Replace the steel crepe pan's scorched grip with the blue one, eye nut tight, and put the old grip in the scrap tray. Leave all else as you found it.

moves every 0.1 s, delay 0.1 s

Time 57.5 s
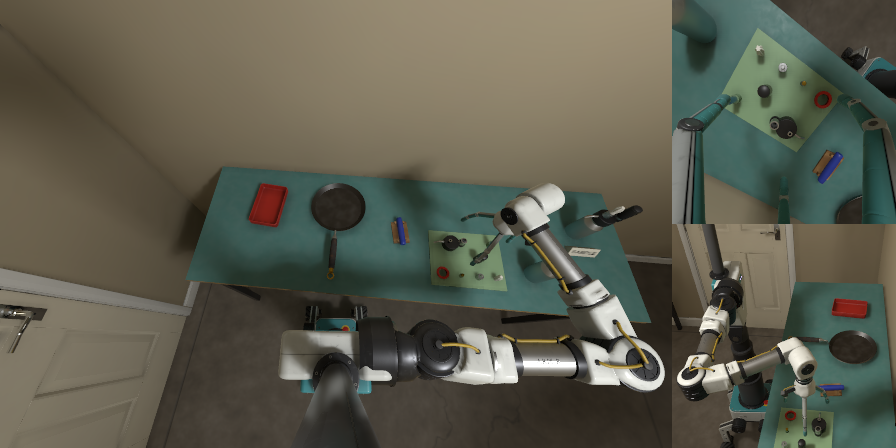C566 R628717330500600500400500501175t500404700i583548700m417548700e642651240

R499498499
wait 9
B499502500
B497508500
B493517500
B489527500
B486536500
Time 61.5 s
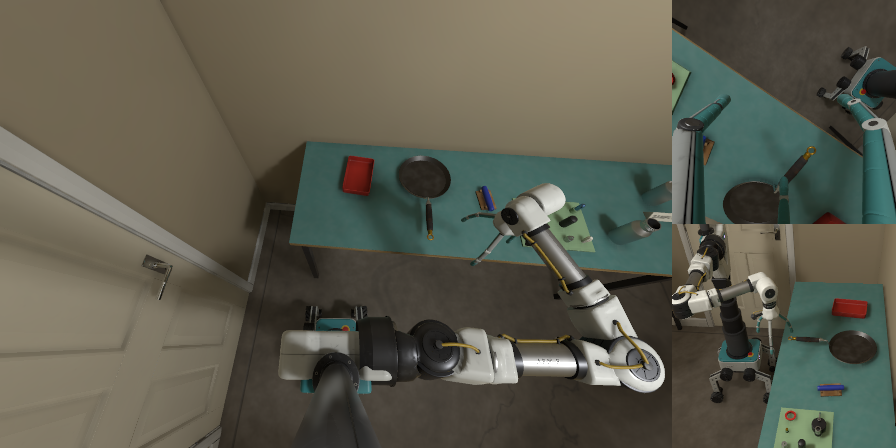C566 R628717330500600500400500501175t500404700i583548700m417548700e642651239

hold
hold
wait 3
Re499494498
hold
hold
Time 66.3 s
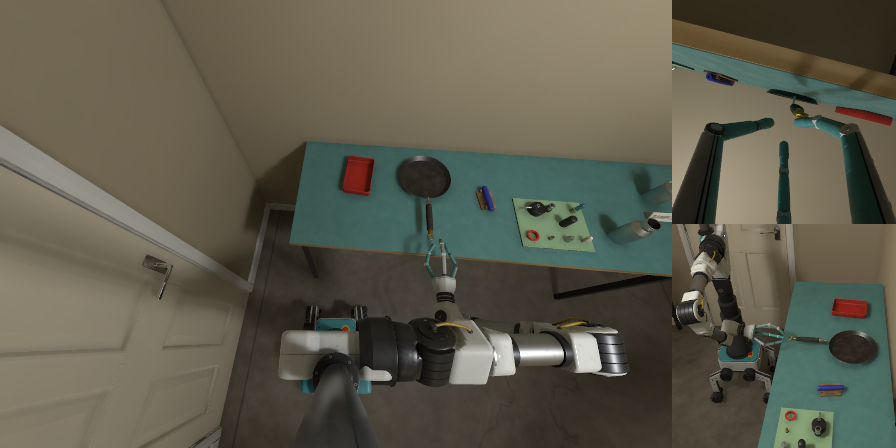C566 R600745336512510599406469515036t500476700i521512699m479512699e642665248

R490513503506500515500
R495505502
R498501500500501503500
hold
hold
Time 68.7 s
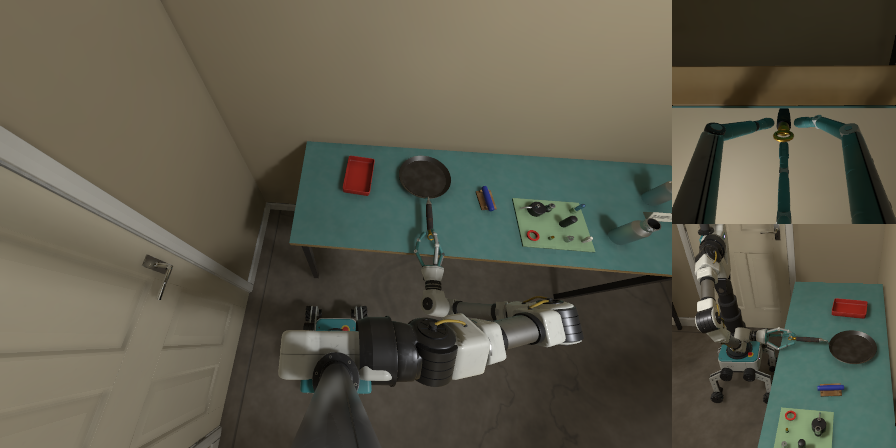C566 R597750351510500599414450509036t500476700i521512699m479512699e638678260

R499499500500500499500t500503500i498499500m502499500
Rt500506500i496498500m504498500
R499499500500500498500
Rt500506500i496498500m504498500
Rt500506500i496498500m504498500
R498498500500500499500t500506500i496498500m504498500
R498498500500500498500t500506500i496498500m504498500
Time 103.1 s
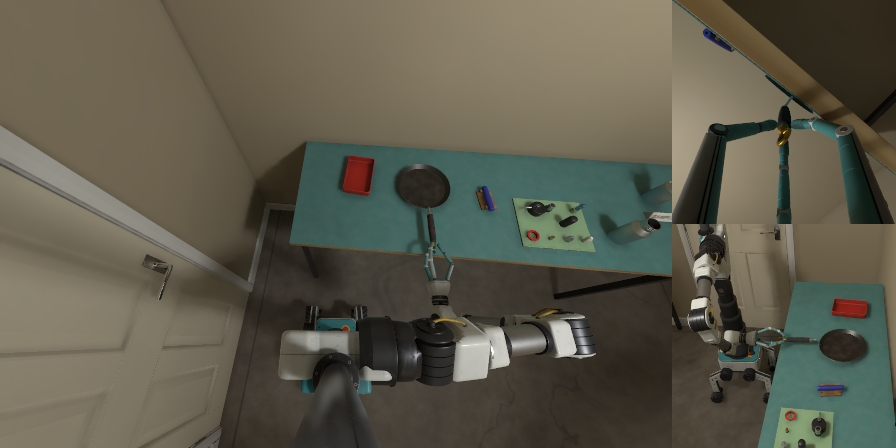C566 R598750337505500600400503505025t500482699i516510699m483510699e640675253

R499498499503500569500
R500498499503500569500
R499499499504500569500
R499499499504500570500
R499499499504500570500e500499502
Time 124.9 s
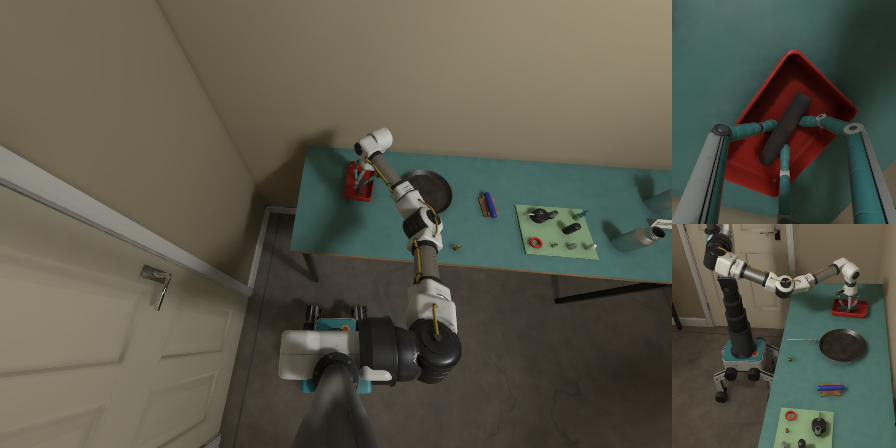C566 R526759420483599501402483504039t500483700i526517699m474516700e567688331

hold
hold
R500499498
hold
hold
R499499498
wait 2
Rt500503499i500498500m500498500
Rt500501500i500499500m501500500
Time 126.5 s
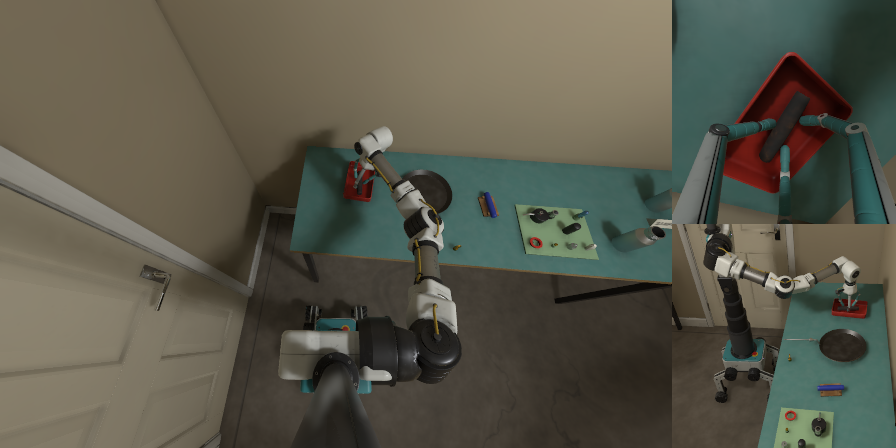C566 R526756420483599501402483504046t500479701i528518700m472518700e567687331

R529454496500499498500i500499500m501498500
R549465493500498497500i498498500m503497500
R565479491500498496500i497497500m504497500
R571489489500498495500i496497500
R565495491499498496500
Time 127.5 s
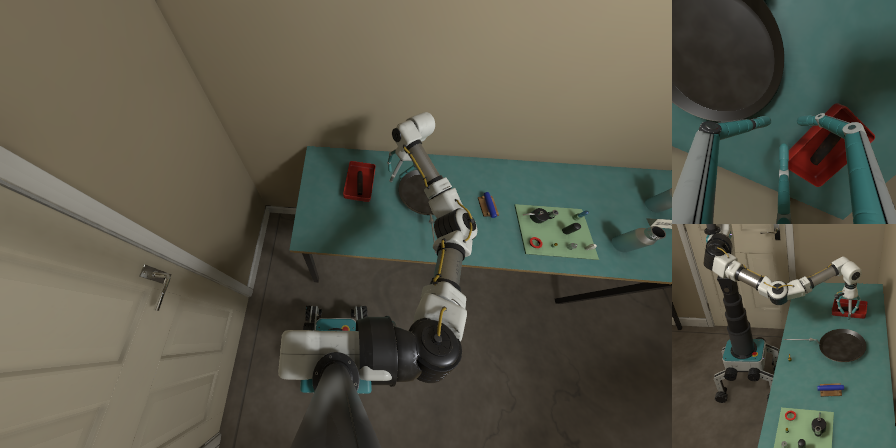C566 R563739416490600500400490500047t500470700i526515700m474515700e589680326

hold
hold
R499499498
hold
B499497500
B497489500
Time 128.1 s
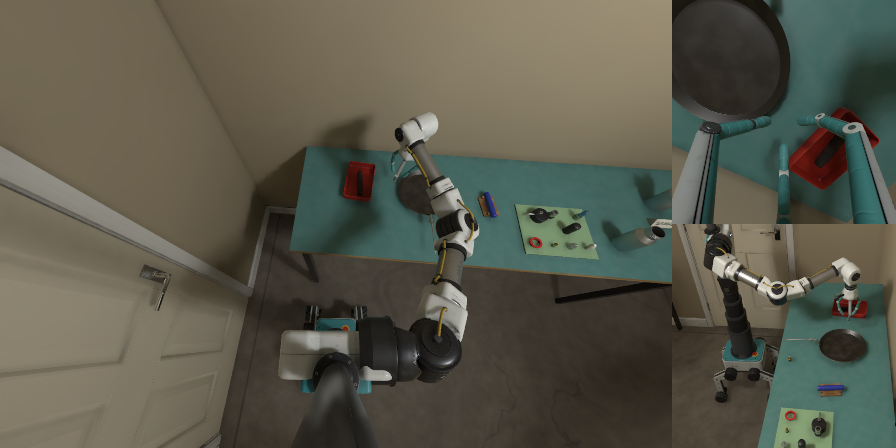C566 R566739416491600500400491500046t500471700i526515700m474515700e589680326

B493477500
B489465500
B485454500
B483446500
B481440500
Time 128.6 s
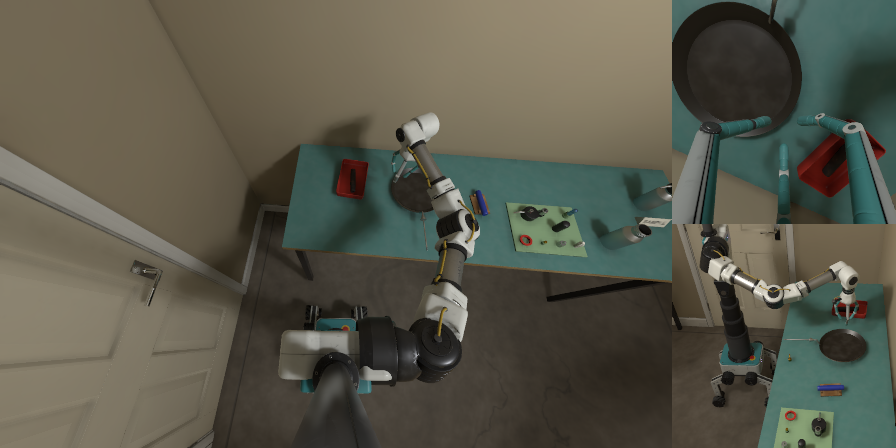C566 R570738416492600500400492500046t500471700i526515700m474515700e594680325

R502499499 B480437500
B479436500
B480438500
B481441500
B483447500
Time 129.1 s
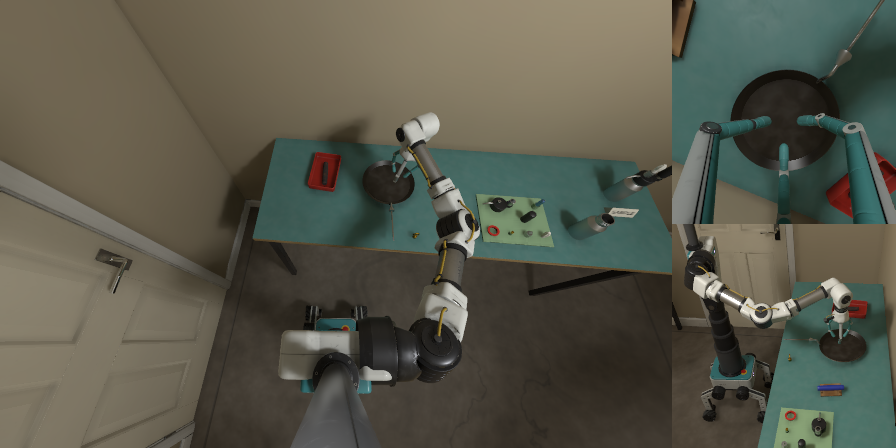C566 R567739416491600500400491500046t500471700i526515700m474515700e590680326

B485455500
B488465500
B492476499
B497489499
hold
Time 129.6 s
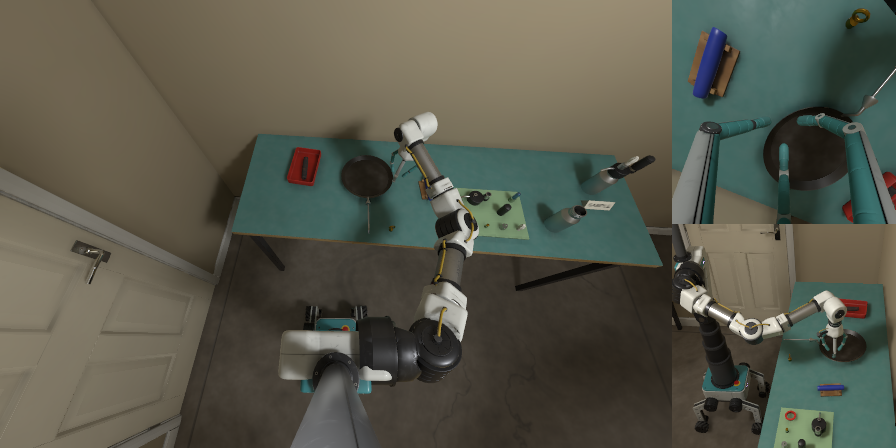C566 R564739416491600500400491500046t500471700i526515700m474515700e585680326

hold
hold
hold
hold
hold
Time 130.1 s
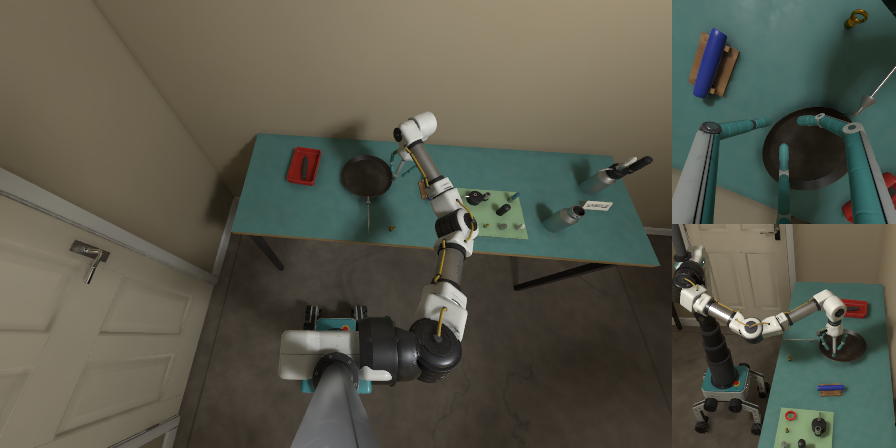C566 R566738416492600500400492500046t500471700i526515700m474515700e589680326

hold
hold
hold
R510498497500500499500
R524498496500499498500
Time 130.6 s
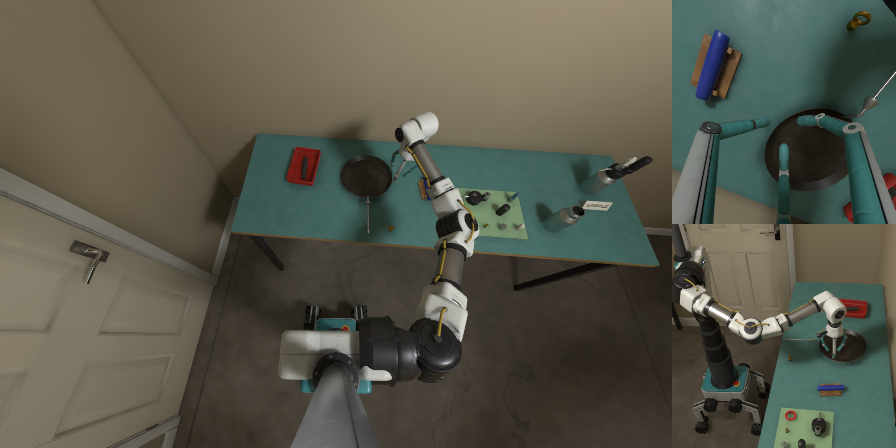C566 R567739416491600500400491500046t500471700i526515700m474515700e589680326

R542498494500498497500
R554498492500498496500
R565499491500497496500
R570503491501497495500
R563514492501497496500
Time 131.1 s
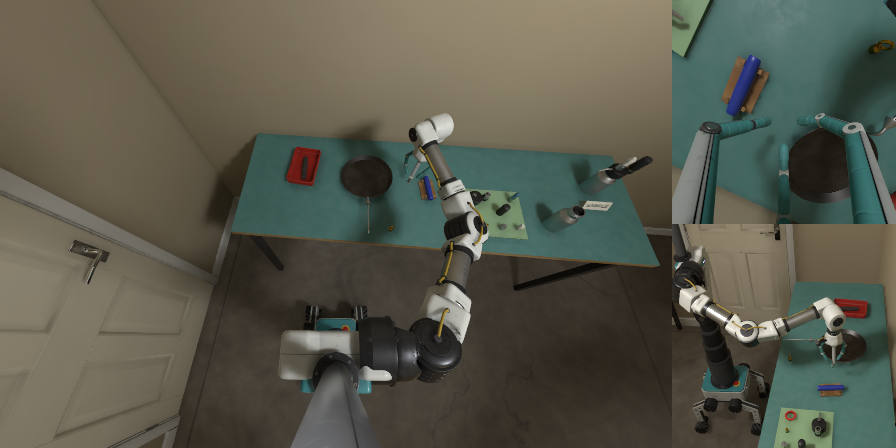C566 R584739414496600500400496497046t500471700i526515700m474515700e596678322

R548527493500498496500
R528532495
R513529497
R503518498
hold
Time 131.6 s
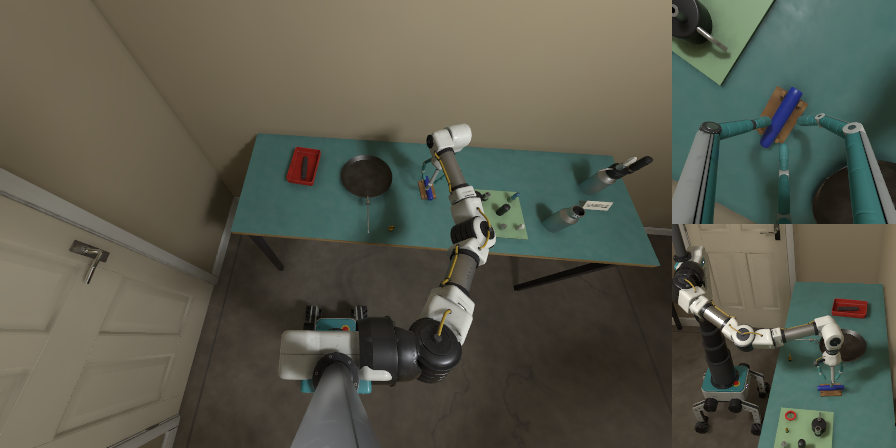C566 R604748412499600500400499494046t500471700i526515700m474515700e599680319

hold
hold
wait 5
R499497499
hold
hold
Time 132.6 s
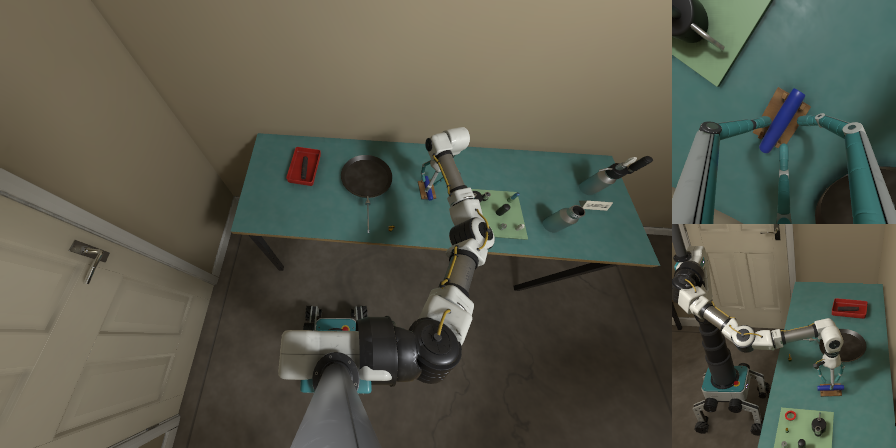C566 R604751412500600500400500494046t500471700i526515700m474515700e599681319

hold
R498503498
R499507498
R499513497501501500500
R500514498
R501513498
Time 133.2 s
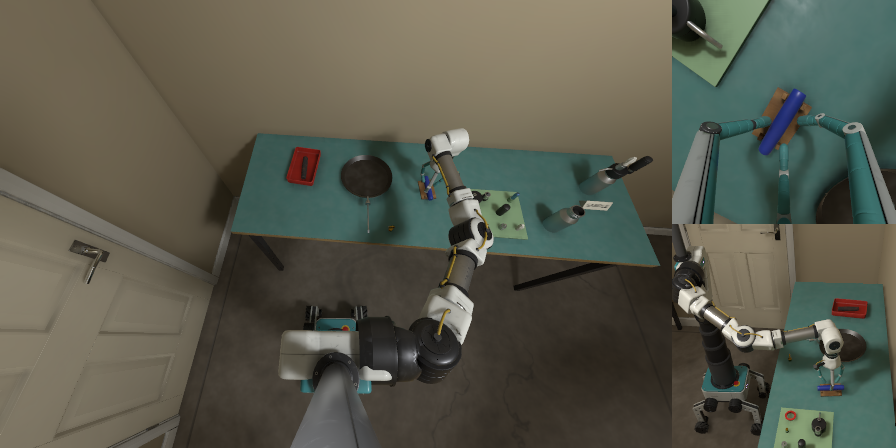C566 R604753412500600500400500494046t500471700i526515700m474515700e599682319

R502510498
R501506498
hold
hold
hold
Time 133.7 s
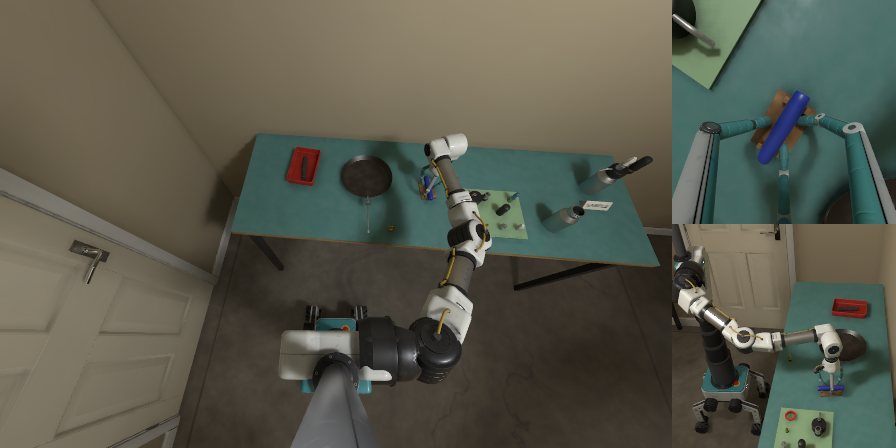C566 R605758412500600501400500495046t500471700i526515700m474515700e598684319

Rt500509501
Rt500510500
Rt500511499
Rt500513498
Rt500514497
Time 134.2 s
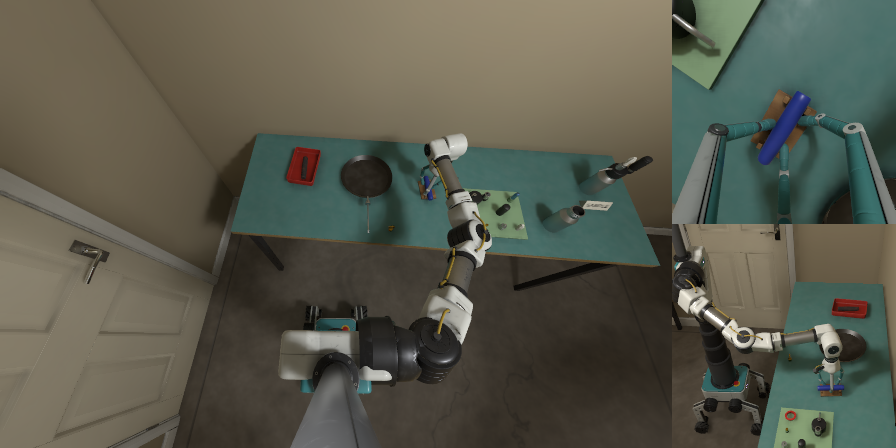C566 R605758412500600501400500495041t500480700i526516700m474516700e598684318

Rt500514496
Rt500516495
Rt500516494m501496499
Rt500516494
Rt500516494
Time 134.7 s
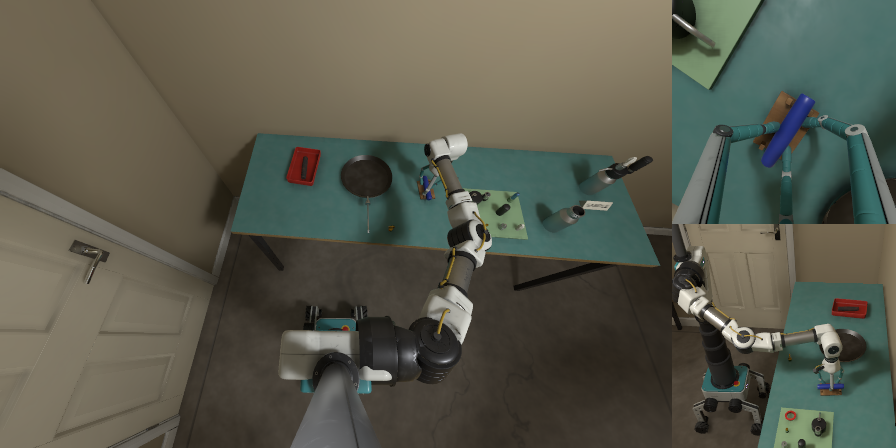C566 R605758412500600501400500495040t500488698i526521700m474521700e598684318

hold
hold
R498488499
R498477498
R494463493e511487499
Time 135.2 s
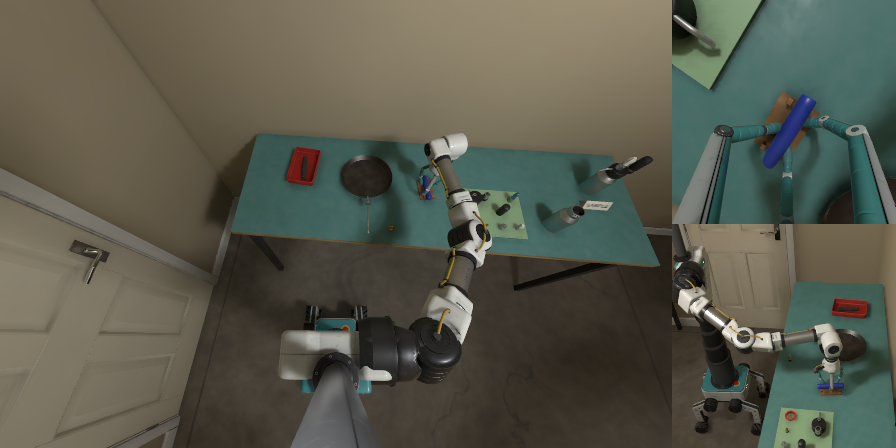C566 R605757412500600501400500495040t500490698i526522700m474522700e598684318

R488459484
R474465469500501500500
R459477455499502500500
R450489445499502500500
R446495441
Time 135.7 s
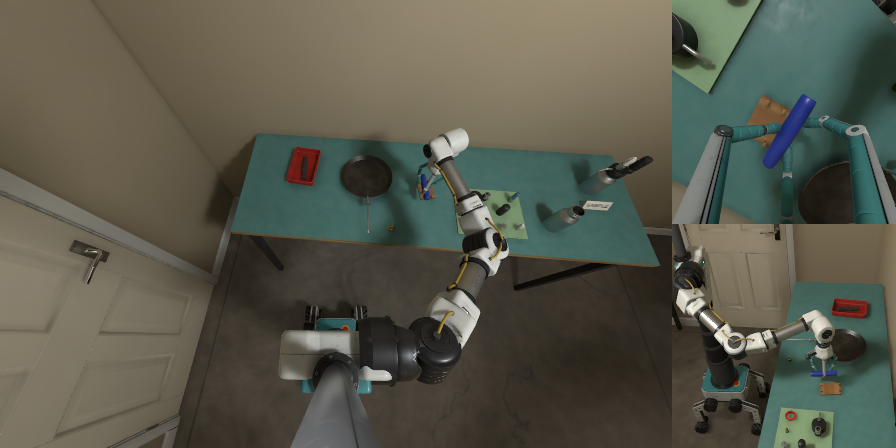C566 R596743402501600501400501497040t500490698i526522700m474522700e608682311

R445498439499502501500
R445498438499502501500e518510473
R444499438499502501500e517503477
R444499438499502501500e516496482
R443501438498502501500e511498487
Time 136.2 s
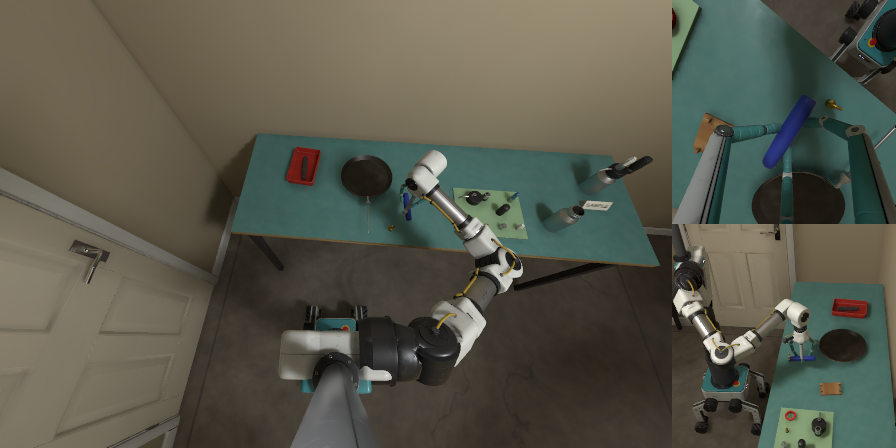C566 R575743379501600502400501499040t500490698i526522700m474522700e618688298

R443501438498502501500
R443500439e503500496
R443499439499502501500e500499500
R444499440e496501504
R446501442499502501500e493500509
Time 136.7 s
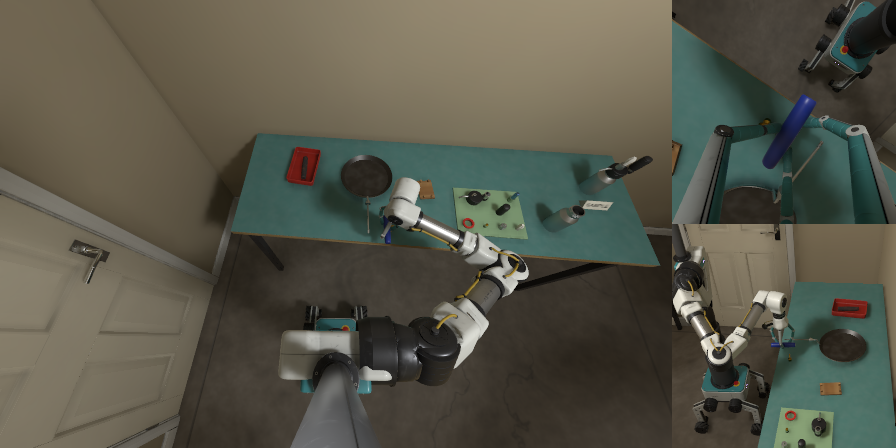C566 R549743350501600501400501502040t500490698i526522700m474522700e620687296

R453507451e491503510
R463513462
R477520477
R489521489
R496515497
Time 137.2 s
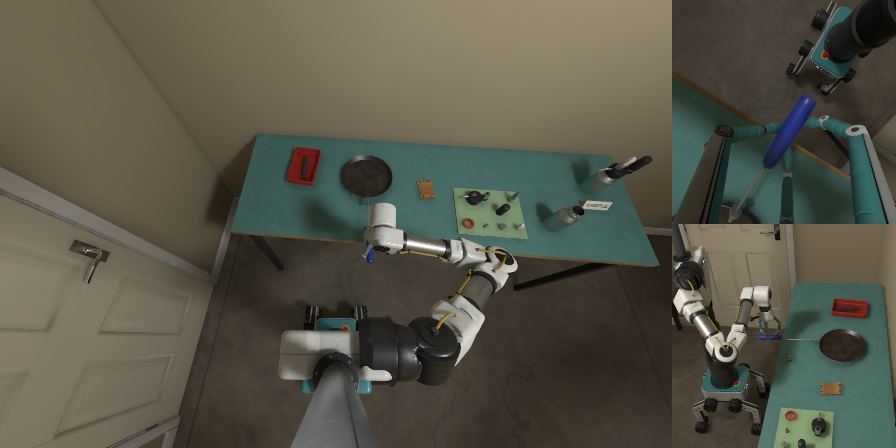C566 R533747334500600501400500503040t500490698i526522700m474522700e616691300

hold
R499501500500501500500
hold
R499499499
hold
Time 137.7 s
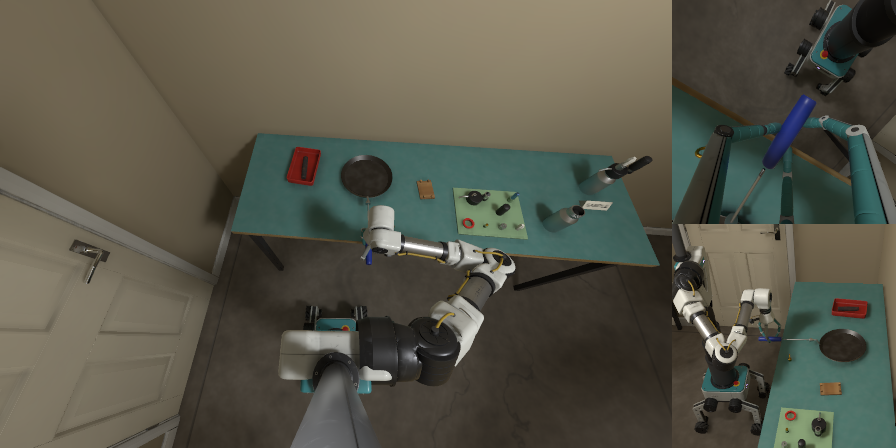C566 R533751333500600500400500504040t500490698i526522700m474522700e616693299

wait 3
R499499500
hold
hold
R499499499
hold
hold
R500500501
R500500504
R500499506
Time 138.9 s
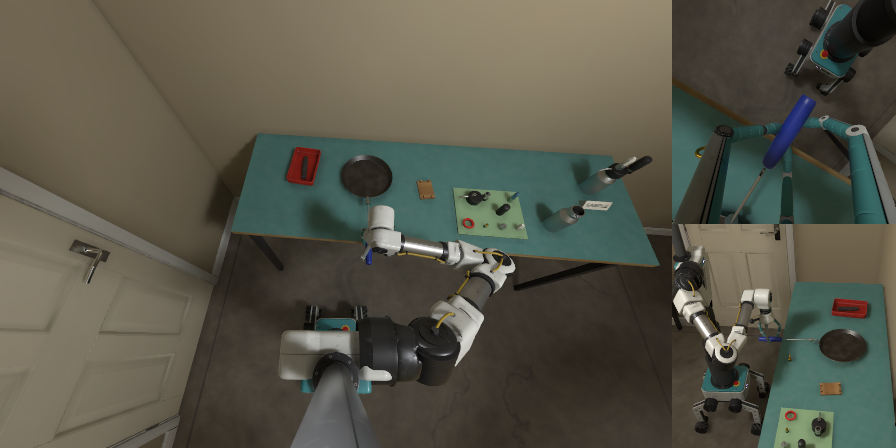C566 R533751334500600500400500504040t500490698i526522700m474522700e616693299

R499498507
R499498507
R499499507
R499499507
R499499507
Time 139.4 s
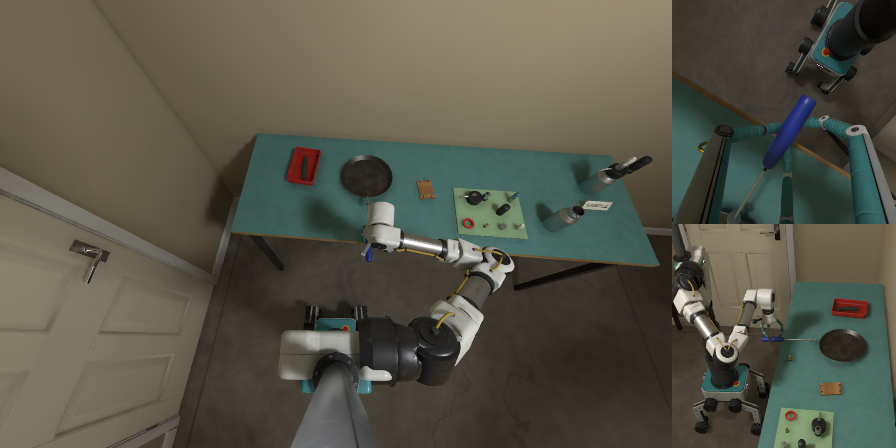C566 R533751337500600500400500504040t500490698i526522700m474522700e615692300

hold
hold
hold
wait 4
R500499510
R500499521
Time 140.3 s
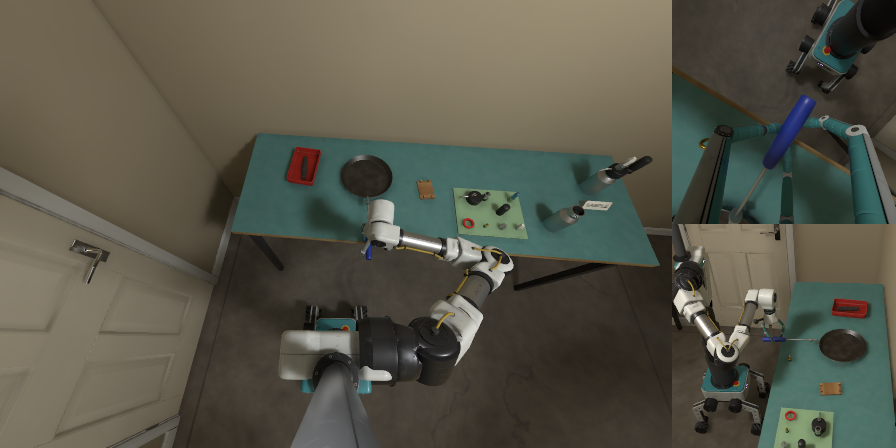C566 R533751339500600500400500504040t500490698i526522700m474522700e615692300

R501499536
R501498544
R502498548
R502498549
R502498546
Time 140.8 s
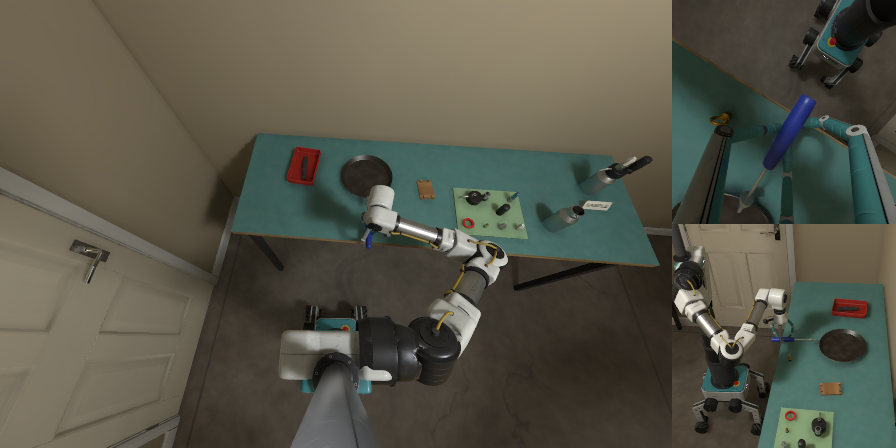C566 R534751353500600500400500504039t500491697i526522700m474522700e610691306

R501498540
R500499531
R500499521
R500499511
hold
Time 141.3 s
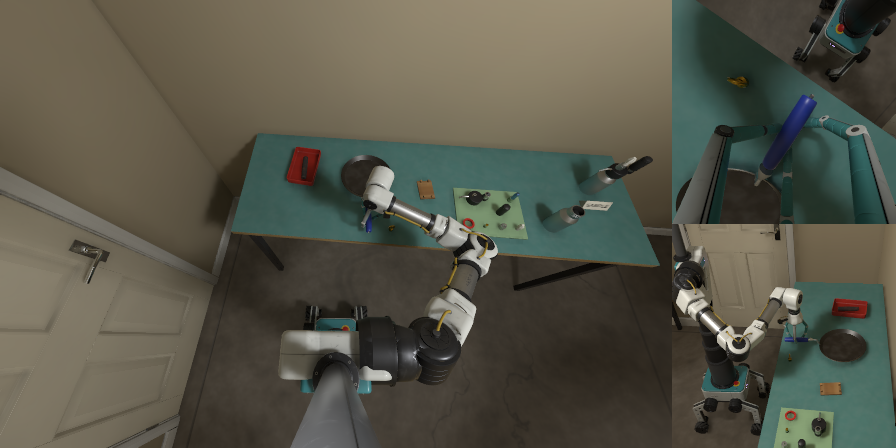C566 R535751369500600499400500504039t500491697i526522700m474522700e605690312

hold
hold
R498499499t500510497i499494500m501494500
R498499500t500503499i500498500m500498500
R496498500t500499500i501500500m499500500
R496498500t500499500i501501500m499500500
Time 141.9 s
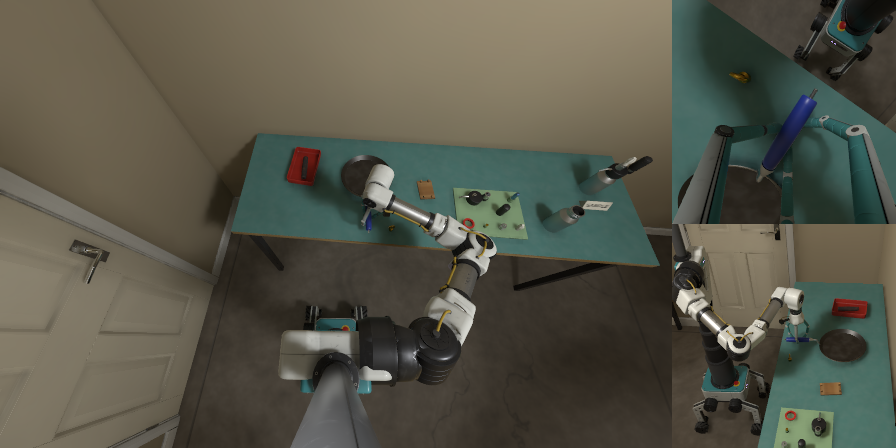C566 R535751371500600500400500504040t500491698i526523700m474523700e604690312

R495498500t500499500i502501500m498501500
R495497499t500499500i503501500m497501500
R493490499t500497500i504502500m496502500
R491482499t500498499i501501500m498501500
R489477499t500499499i499500500m501500500
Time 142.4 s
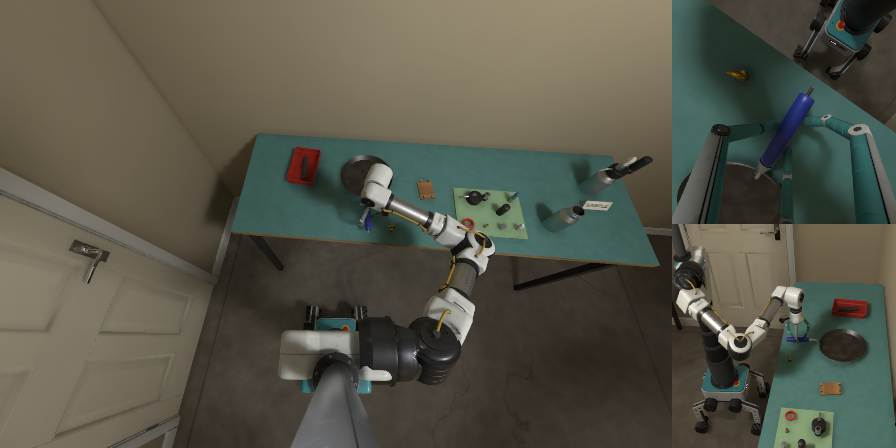C566 R533750371500600500400500504049t500484698i530524700m470525700e603690313

R489478499i497498500m503498500
R493485499i496497500m504497500
Rt500492501i497494500m503494500
Rt500488502i497493500m502493500
R499498499t500489501i498494499
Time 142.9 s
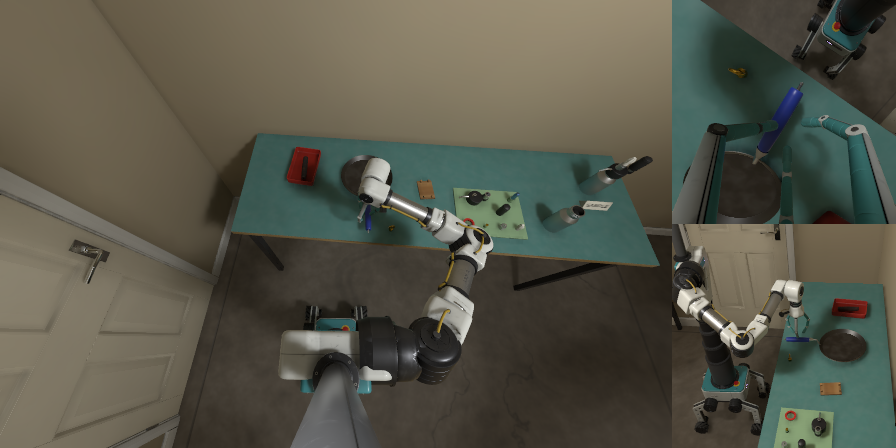C566 R530743371500600500400500504045t500480698i527520700m474520700e601688316

Rt500494501m501496499
Ri500498499
hold
Rt500499500
hold
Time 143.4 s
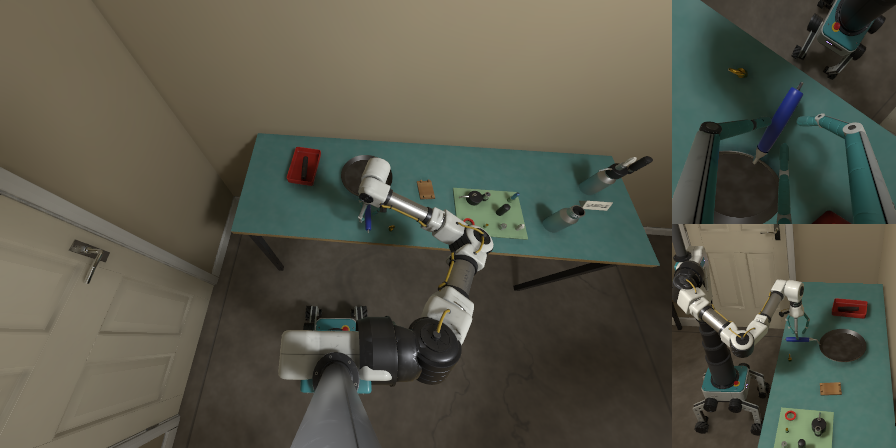C566 R530743371500600500400500504045t500471699i525515699m475515699e601688316

hold
hold
hold
hold
hold
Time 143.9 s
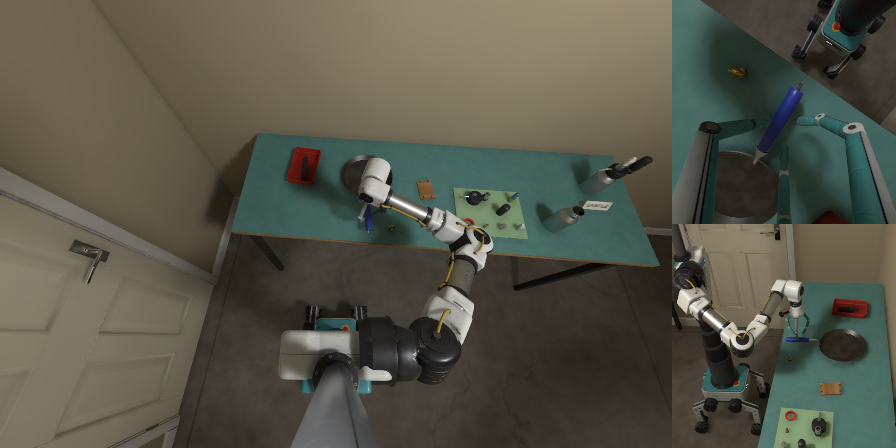C566 R530743371500600500400500504046t500470699i525515699m475515699e601688316

hold
hold
hold
hold
hold
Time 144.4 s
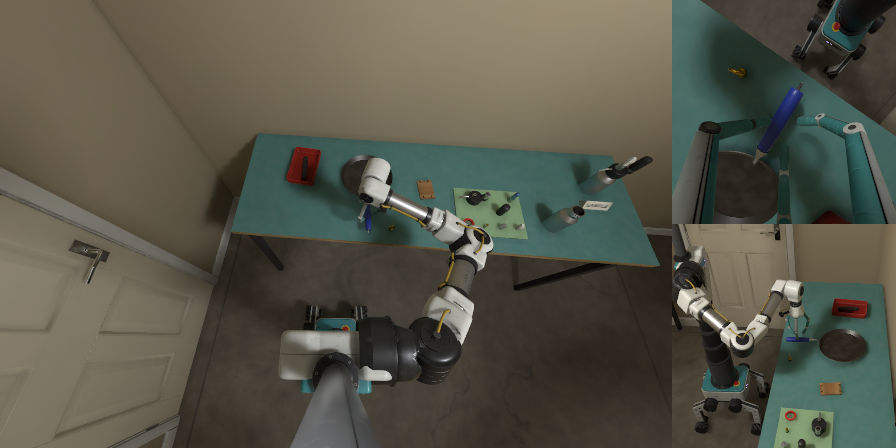C566 R530743371500600500400500504046t500470699i525515699m475515699e601688316

hold
hold
hold
hold
hold
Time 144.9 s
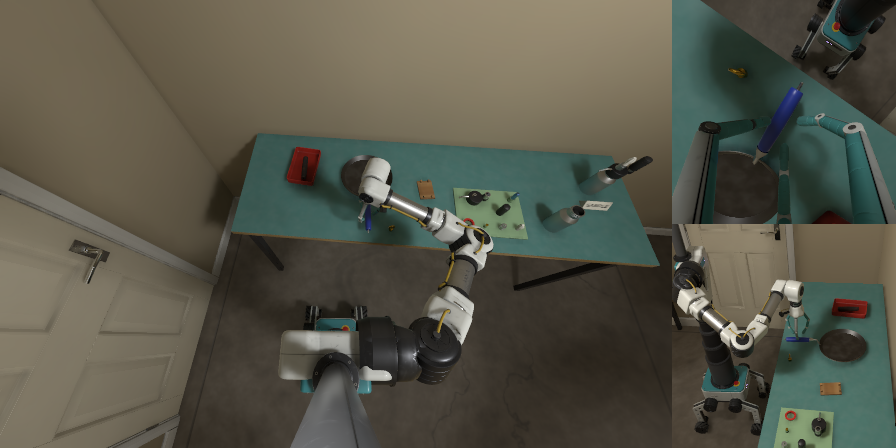C566 R530743371500600500400500504046t500470699i525515699m475515699e601688316

hold
hold
hold
hold
hold
